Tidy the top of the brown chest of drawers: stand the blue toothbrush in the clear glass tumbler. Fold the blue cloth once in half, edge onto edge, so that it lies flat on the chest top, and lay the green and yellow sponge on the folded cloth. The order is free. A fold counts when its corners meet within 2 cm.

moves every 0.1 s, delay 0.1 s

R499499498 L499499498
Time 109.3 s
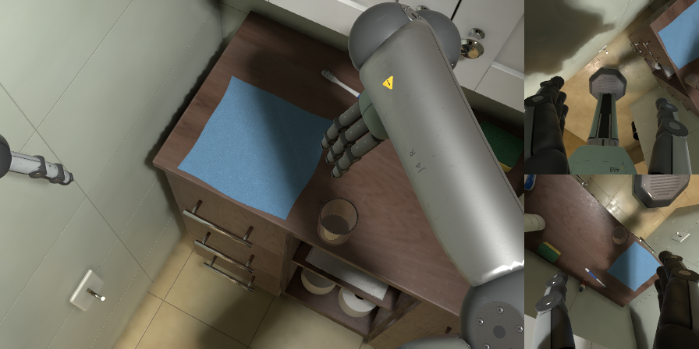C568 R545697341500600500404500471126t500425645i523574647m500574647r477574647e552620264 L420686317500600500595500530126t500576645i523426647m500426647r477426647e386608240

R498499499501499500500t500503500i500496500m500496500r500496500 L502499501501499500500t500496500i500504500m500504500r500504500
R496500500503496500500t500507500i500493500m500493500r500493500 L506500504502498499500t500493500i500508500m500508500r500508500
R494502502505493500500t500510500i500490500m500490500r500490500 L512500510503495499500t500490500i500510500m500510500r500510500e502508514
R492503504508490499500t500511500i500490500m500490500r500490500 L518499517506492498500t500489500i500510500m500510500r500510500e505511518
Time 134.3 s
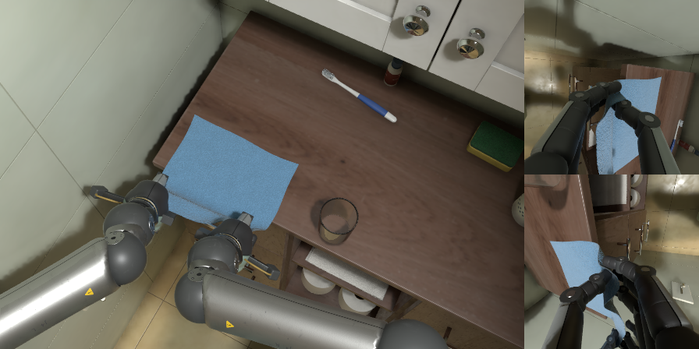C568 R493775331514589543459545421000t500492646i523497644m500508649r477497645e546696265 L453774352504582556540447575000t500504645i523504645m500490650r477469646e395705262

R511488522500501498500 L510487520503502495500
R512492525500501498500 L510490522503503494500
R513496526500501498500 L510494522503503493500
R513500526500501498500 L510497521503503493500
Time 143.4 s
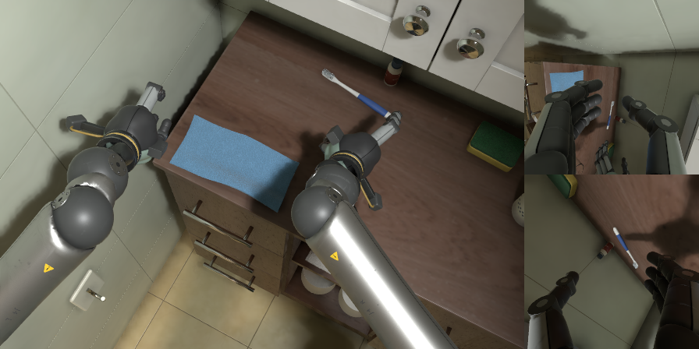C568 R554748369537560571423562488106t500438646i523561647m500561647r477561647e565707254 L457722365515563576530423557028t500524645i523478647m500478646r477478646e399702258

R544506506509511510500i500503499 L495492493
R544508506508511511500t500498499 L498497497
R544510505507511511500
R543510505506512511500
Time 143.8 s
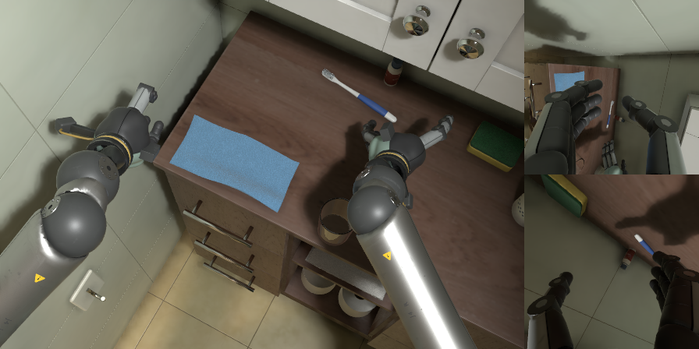C568 R574751372539558572413549508116t500432645i523565647m500566647r477566646e574719252 L456719363515563576530423557028t500524645i523478647m500478646r477478646e399701257

R543511506505512512500
R543513506504512513500
R543514505503513514500
R543515505501514515500
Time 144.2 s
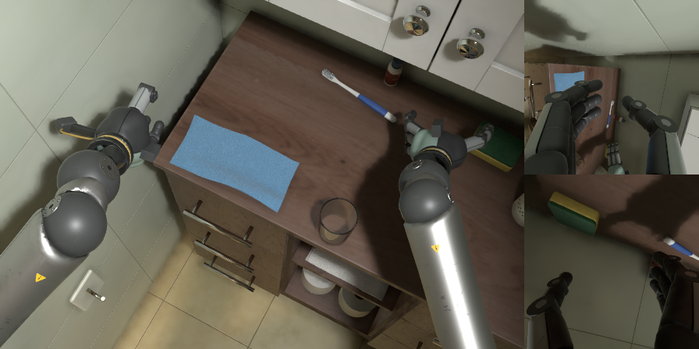C568 R593757374541561568409530527116t500432645i523566646m500566647r477566646e578727254 L456719363515563576530423557028t500524645i523478647m500478646r477478646e399701257

R540515505500514515500
R538516505500515515500
R534514504499514513500
R529512503498513511500
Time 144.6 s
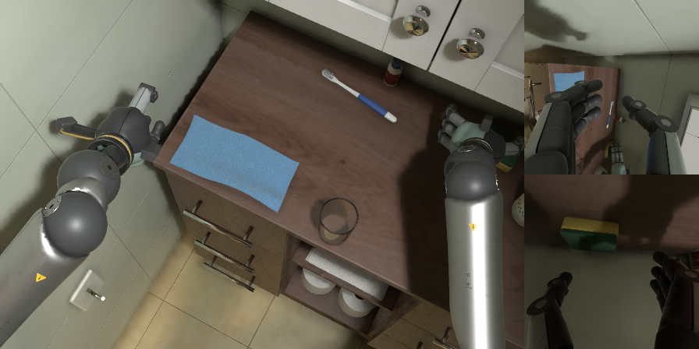C568 R611765377540570560412509547116t500432645i523566646m500566647r477566646e575728263 L456719364515563576530423557028t500524645i523478647m500478646r477478646e399701257

R520507502499510509500
R513504501500507506500
R506501500500504503500
R501500499
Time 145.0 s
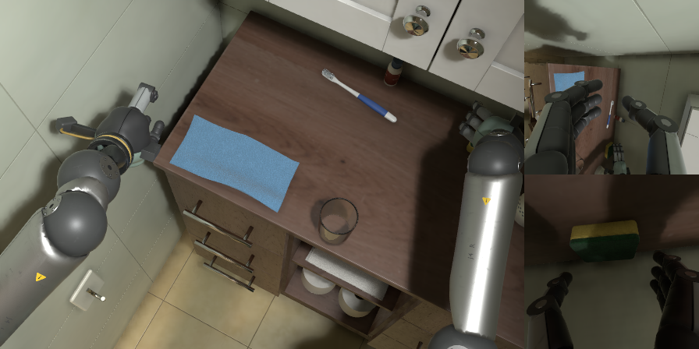C568 R619768378538575553419500558116t500432645i523566646m500566647r477566646e571726270 L456719364515563576530423557028t500524645i523478647m500478646r477478646e399701257

R500499498
hold
hold
R499501498
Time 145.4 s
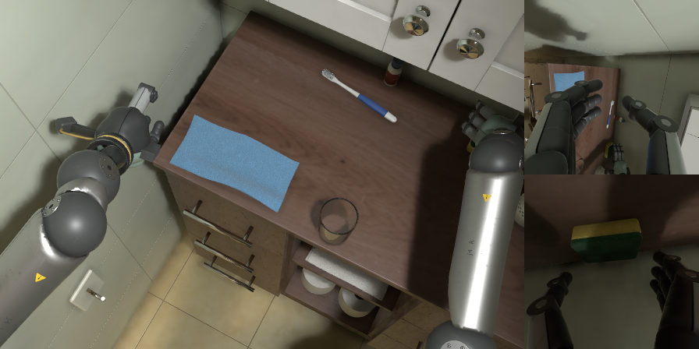C568 R620769378538576553419500559116t500432645i523566646m500566647r477566646e571726270 L456719363515563576530423557028t500524645i523478647m500478646r477478646e399701257

R499505498
R500510497
R500516496500499500500
R500518496
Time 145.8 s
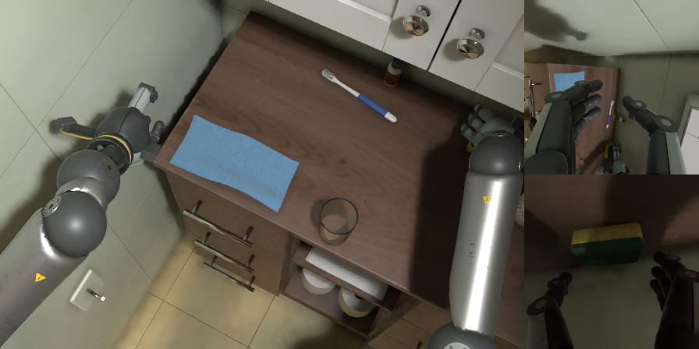C568 R620772378538576553419500559116t500432645i523566646m500566647r477566646e574729268 L456719364515563576530423557028t500524645i523478647m500478646r477478646e399701257

R500517497
R500512497
R499507498t500502500i500499500r500499500
R499503498t500505500i500495500m500497499r500496500
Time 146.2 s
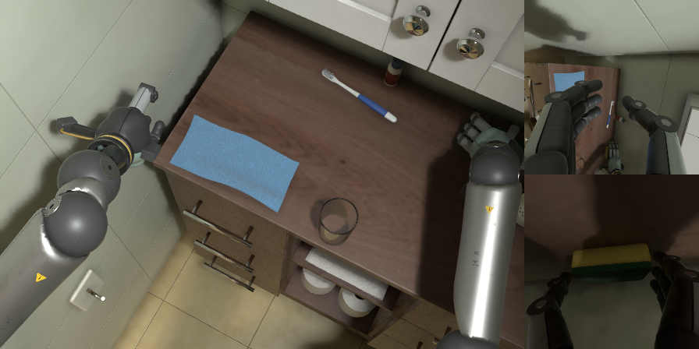C568 R620779377538576553419500558116t500432645i523566646m500566647r477566646e576733267 L456719364515563576530423557028t500524645i523478647m500478646r477478646e399701257

Rt500509500i500492500m500493499r500492500
Rt500511500i500489501m500491500r500490500
Rt500509500i500486501m500490500r500489500
Rt500507500i500486501m500494500r500494500
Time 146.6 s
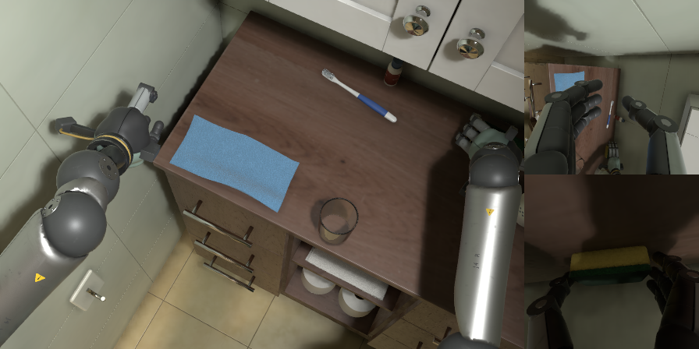C568 R620779377537575554419499558100t500441645i523563645m500558646r477558646e576733267 L456719364515563576530423557028t500524645i523478647m500478646r477478646e399701257

Rt500505500i500492501m500494500r500494500
R500502498t500505500i500492501m500494500r500495500
Rt500505500i500492501
Rt500501500
